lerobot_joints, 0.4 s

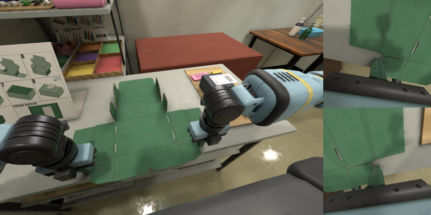R joints 125 52 -101 135 85 -83 82, 373 -199 12, 0 -1 -100, 1 -100 1, 0. L joints 122 51 -97 135 84 -85 85, 369 193 12, 0 1 -100, 1 -100 -1, 0. Torso joints 326. Base. Head -13 48. Camera 216 -17 424, 65 -15 -75, -22 -98 0
{"right_j1.pos": 125.3, "right_j2.pos": 51.8, "right_j3.pos": -101.4, "right_j4.pos": 134.6, "right_j5.pos": 84.9, "right_j6.pos": -82.9, "right_j7.pos": 82.4, "right_grip.pos": 0, "left_j1.pos": 121.7, "left_j2.pos": 50.9, "left_j3.pos": -97.3, "left_j4.pos": 135.3, "left_j5.pos": 83.8, "left_j6.pos": -85.4, "left_j7.pos": 85.5, "left_grip.pos": 0, "t1.pos": 326.0, "forward.pos": 0.0, "left.pos": 0.0, "turn_left.pos": 0.0, "pan.pos": -12.6, "tilt.pos": 48.3}

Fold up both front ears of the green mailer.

{"right_j1.pos": 126.4, "right_j2.pos": 51.5, "right_j3.pos": -100.1, "right_j4.pos": 134.8, "right_j5.pos": 86.9, "right_j6.pos": -83.3, "right_j7.pos": 82.6, "right_grip.pos": 0, "left_j1.pos": 122.6, "left_j2.pos": 50.4, "left_j3.pos": -96.1, "left_j4.pos": 135.5, "left_j5.pos": 85.6, "left_j6.pos": -85.7, "left_j7.pos": 86.0, "left_grip.pos": 0, "t1.pos": 325.9, "forward.pos": 0.2, "left.pos": -0.1, "turn_left.pos": 0.0, "pan.pos": -12.6, "tilt.pos": 48.3}
